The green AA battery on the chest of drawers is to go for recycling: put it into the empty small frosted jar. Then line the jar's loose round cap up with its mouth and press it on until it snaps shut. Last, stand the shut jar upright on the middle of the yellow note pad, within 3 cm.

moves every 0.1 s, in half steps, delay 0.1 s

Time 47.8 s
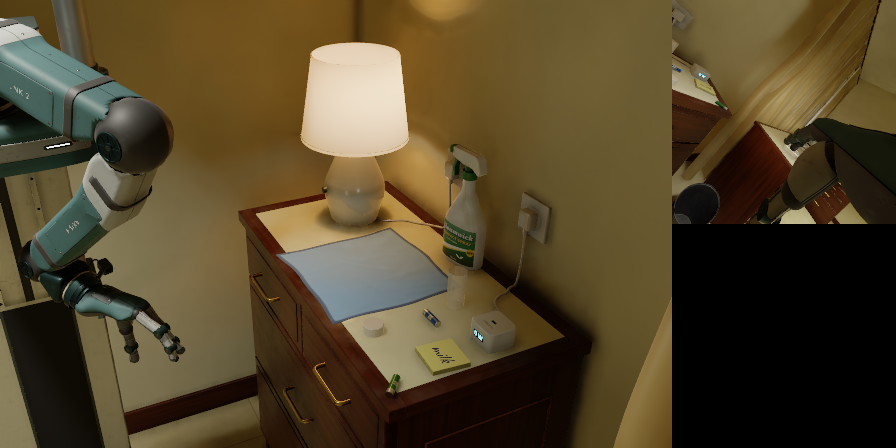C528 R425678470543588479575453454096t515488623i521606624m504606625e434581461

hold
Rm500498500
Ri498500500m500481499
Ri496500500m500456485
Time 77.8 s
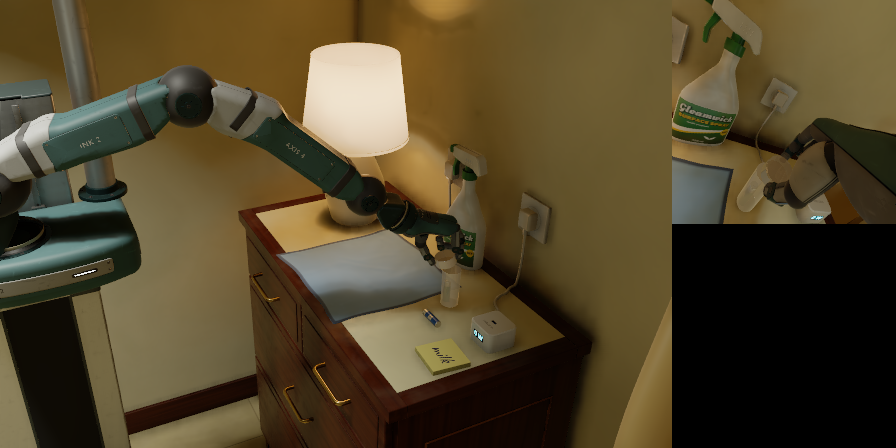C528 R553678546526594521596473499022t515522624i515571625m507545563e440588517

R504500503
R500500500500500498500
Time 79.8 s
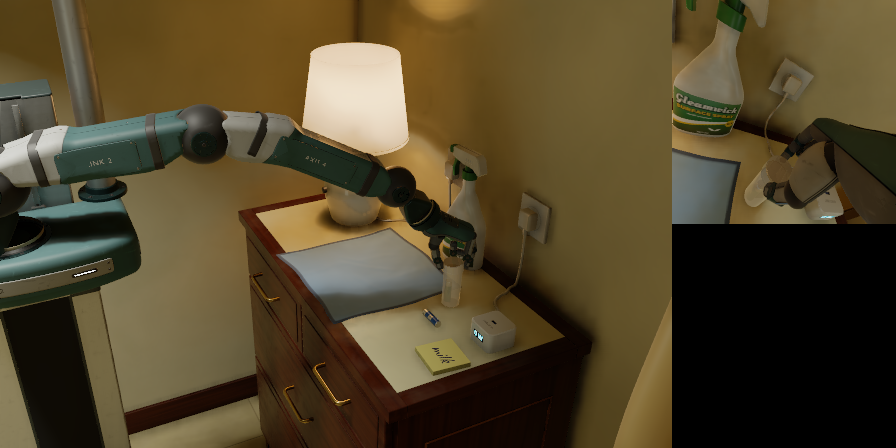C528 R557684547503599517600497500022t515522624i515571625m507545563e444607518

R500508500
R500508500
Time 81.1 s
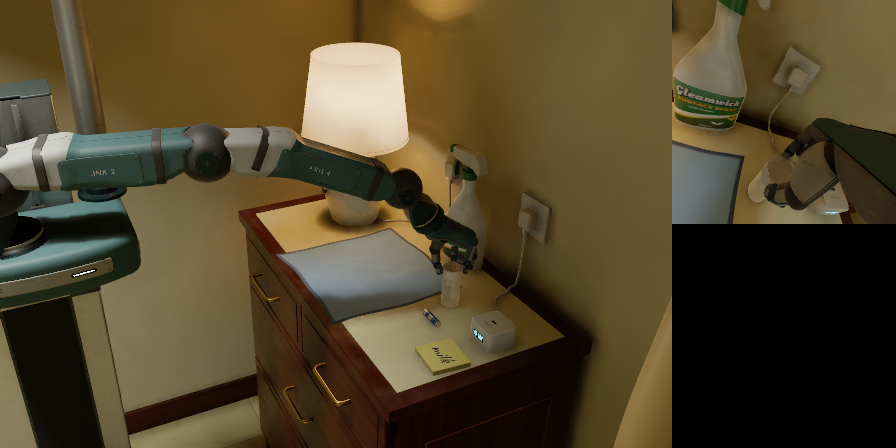C528 R557687547501599516600499500022t513521624i515570625m507545563e445612518

R498524500
R498528500
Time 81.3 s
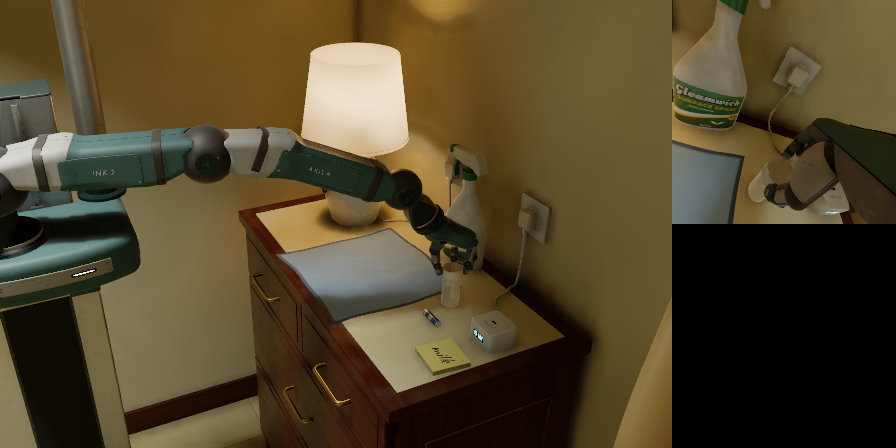C528 R557687547501599516600499500022t513521624i515570625m507545563e445612518

R502502500500500500500t502520496i503481496
R500502500500500502500
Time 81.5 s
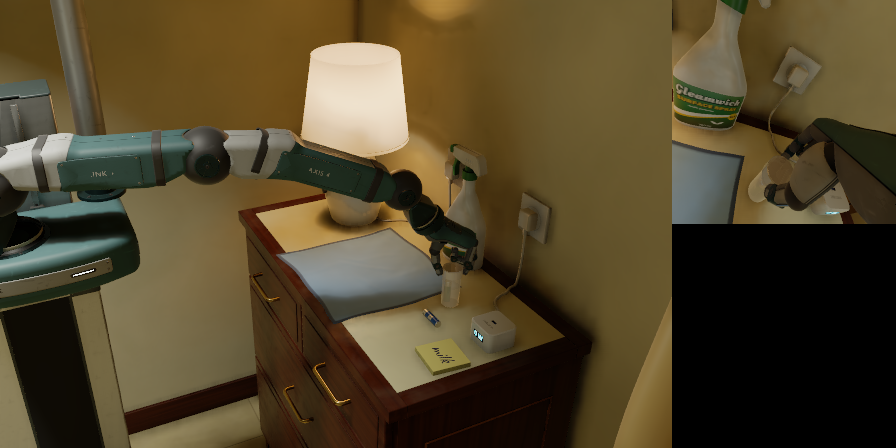C528 R557687547501599516600499500022t513521624i515570625m507545563e445612518

hold
Rt504521496i503481495
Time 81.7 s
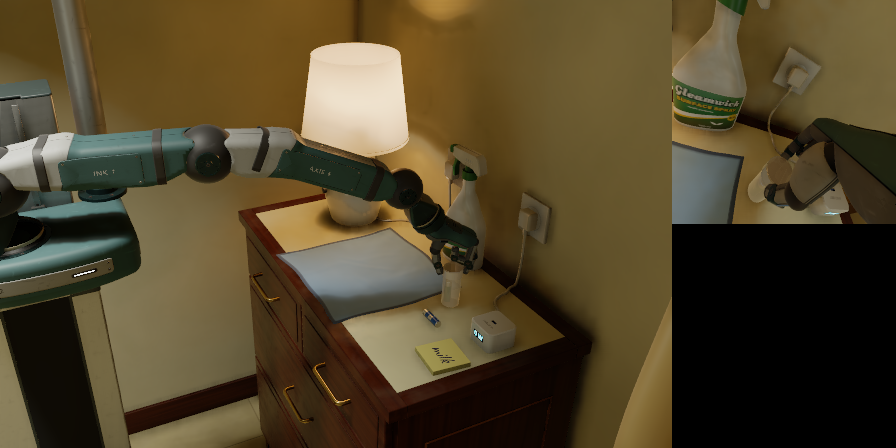C528 R557687547500599516600500500022t513521624i515570625m507545563e445612518

hold
hold
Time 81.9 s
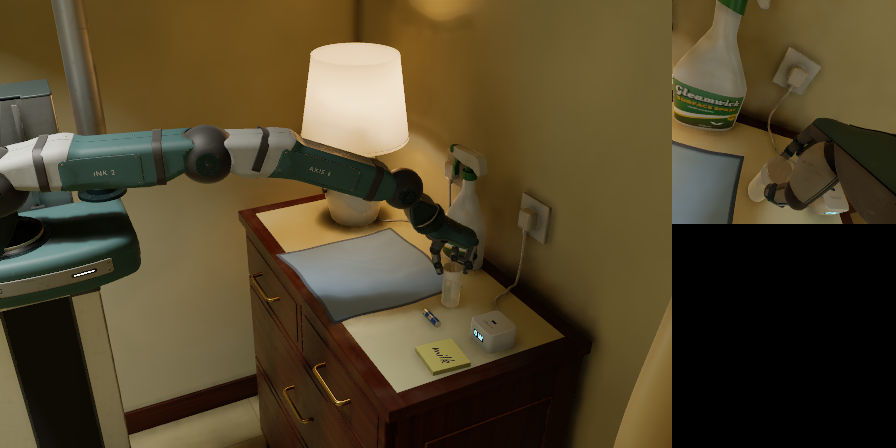C528 R557687547500599516600500500022t514521624i515571625m507545563e445612518

R496490499498498502500
R494476499
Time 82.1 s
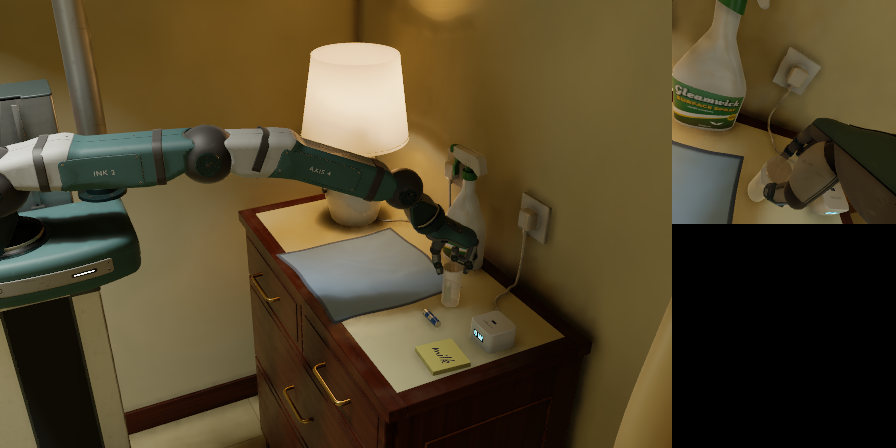C528 R557686547500599516600500500022t515521624i516571625m507545563e445611518

R496468499
R498470500
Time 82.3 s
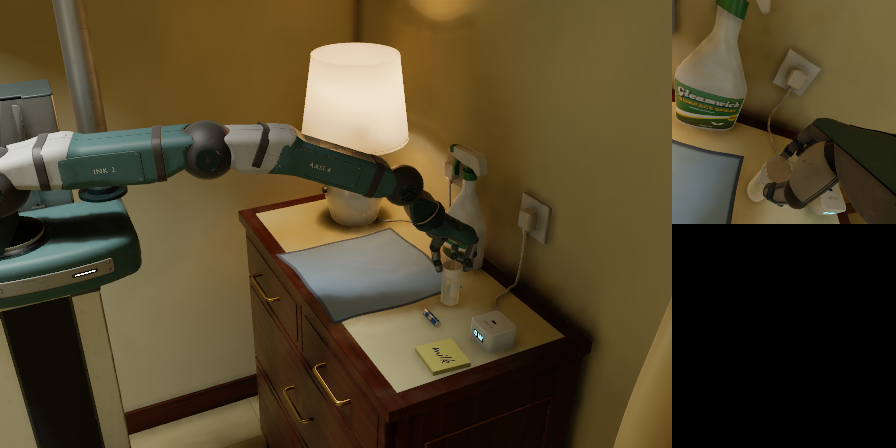C528 R556683547500599515600500501022t515521624i516571625m507545563e444607518

R498482500
Rt501520495
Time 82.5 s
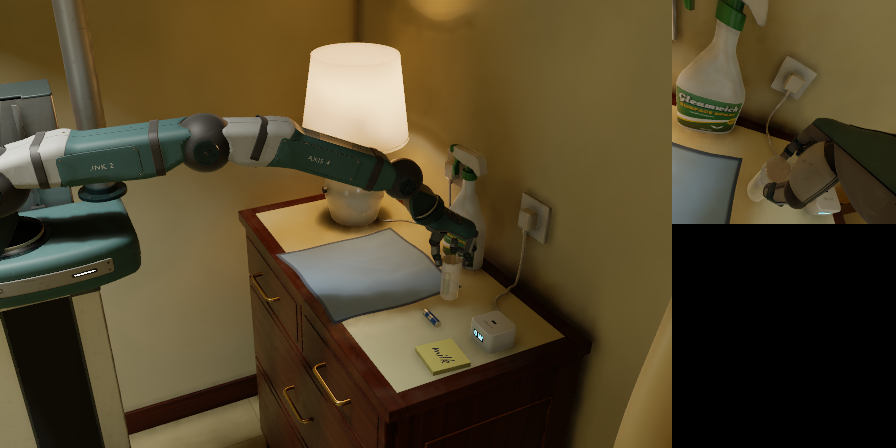C528 R556681547500599515600500501022t515521624i516571625m507545563e444605518

hold
hold
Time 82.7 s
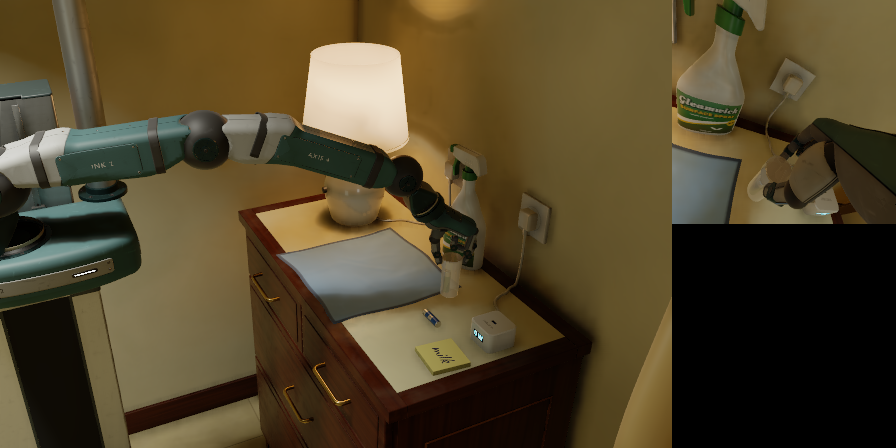C528 R556681547500599515600500501022t515521624i516571625m507545563e444605518

R495498479500504500500
R491498456500506500500
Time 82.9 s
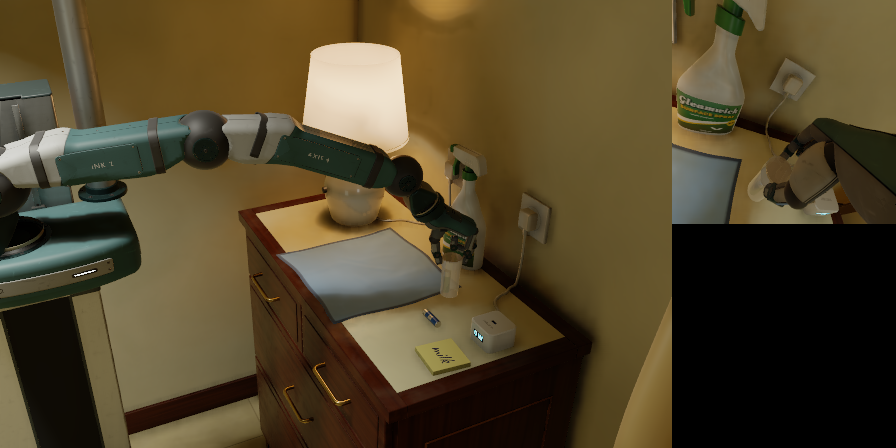C528 R556681547500599515600500500022t514521624i516571625m507545563e444604517

R487496433500510500500
R483498420500512500500
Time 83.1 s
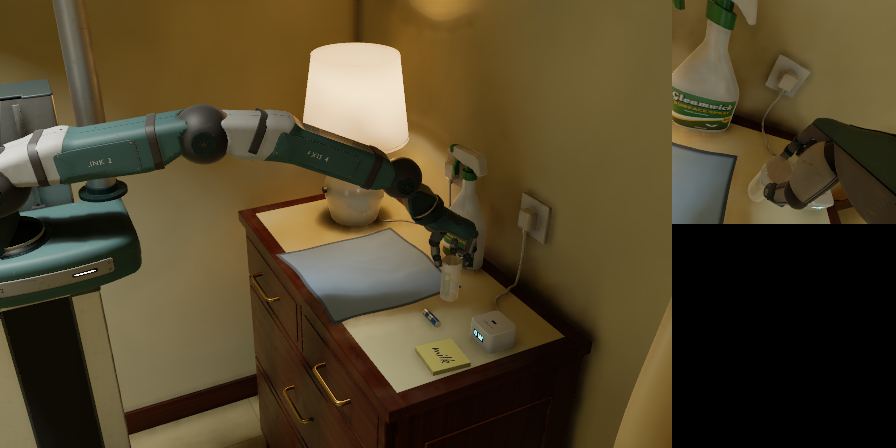C528 R555680541500599515600500497022t514521624i516571625m507545563e444598514

R479498407500514500500
R478498401500514500500
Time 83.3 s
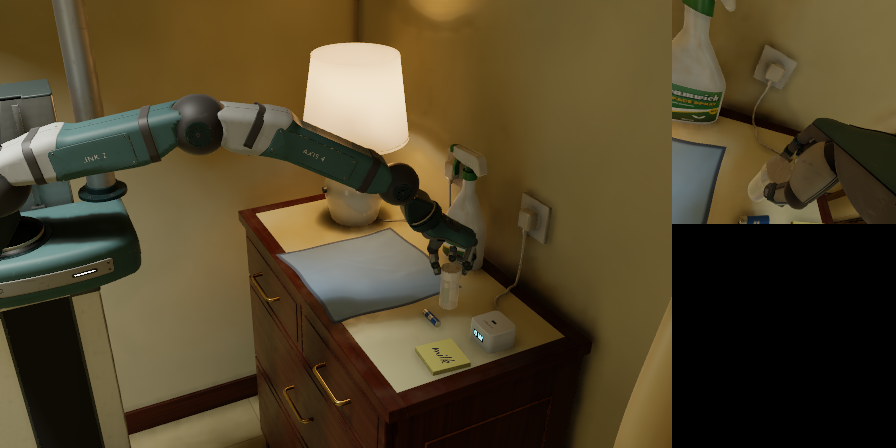C528 R553680532501599516600500493022t514521624i516571625m507545563e443593510

R479498403500514500500
R482498412500514500500
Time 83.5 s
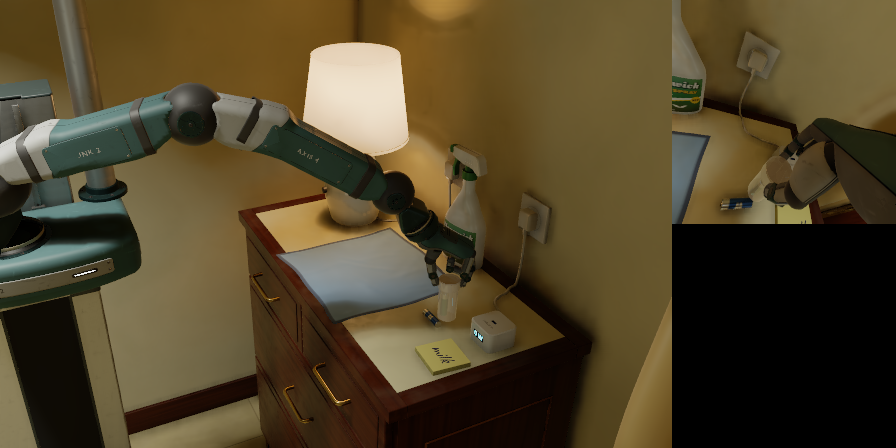C528 R551680521502599516599500487022t514521624i516571625m507545563e442588506

R484498422500512500500
R485500433500510502500
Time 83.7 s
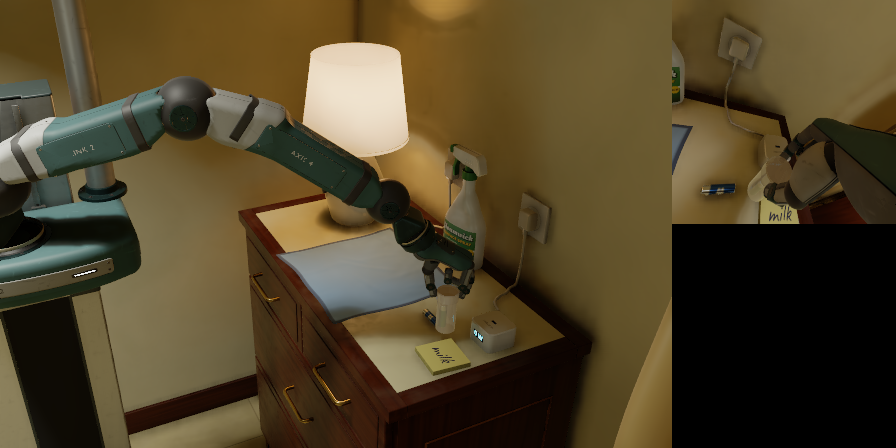C528 R549680513503599516598500482022t514521624i516571625m507545563e441585502

R488506447500508502500
R492514460500506500500
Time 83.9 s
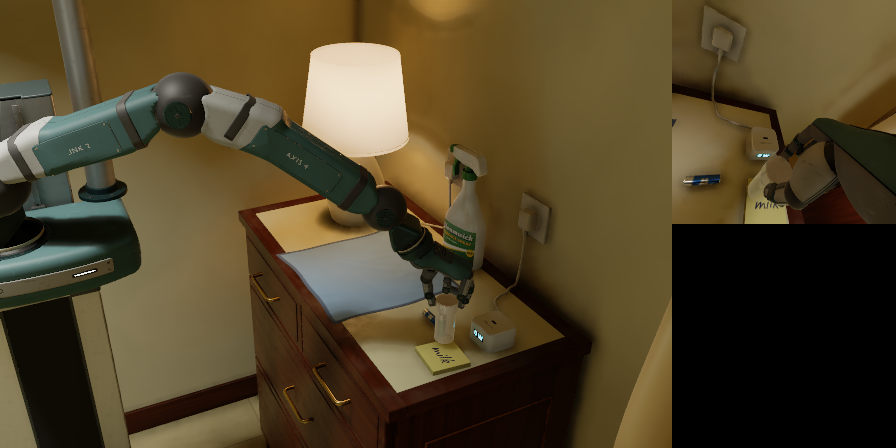C528 R548680506503599516598500479022t514521624i516571625m507545563e440584500

R496518477
R498520489500502500500
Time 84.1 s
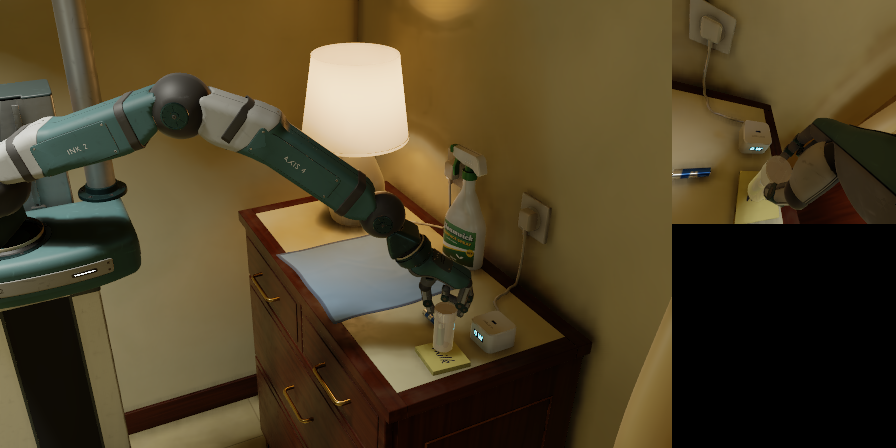C528 R547682503504599516597500477022t514521624i516571625m507545563e441585499

hold
hold
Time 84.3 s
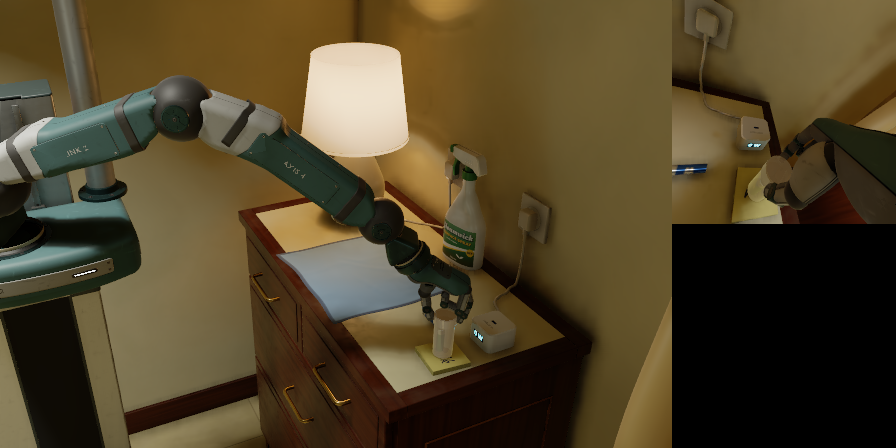C528 R547684502504599516597500476022t514521624i516571625m507545563e441586499

hold
R500502500t502515497i501485496
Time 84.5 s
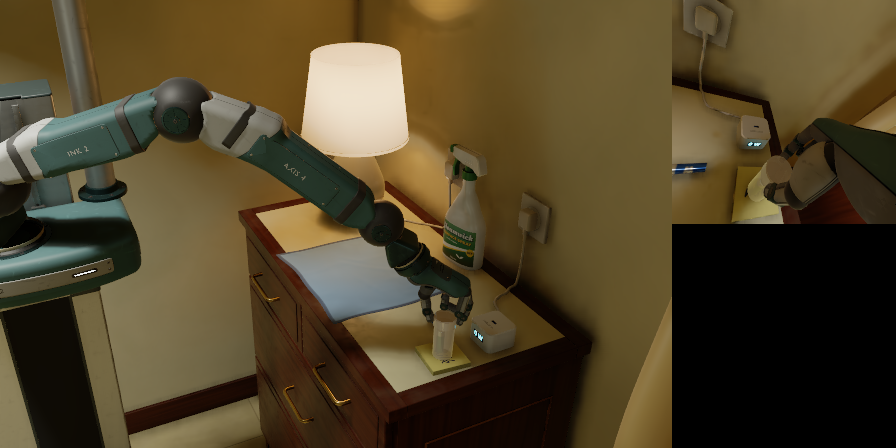C528 R547684502504599516597500476022t514521624i516571625m507545563e441586499

Rt501505499i501495499
Rt500499500i500501500
